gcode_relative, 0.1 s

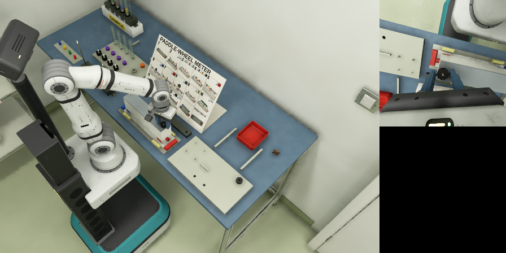R 304 -128 121, 0 0 -100, -32 95 0, 37. Base. Camera -207 -819 1356, 39 40 -83, 72 -69 0

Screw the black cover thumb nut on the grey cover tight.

G91 G1 X-0.6 Y0.2 Z0.1 A0.1 B0.0 C11.2 S36.8
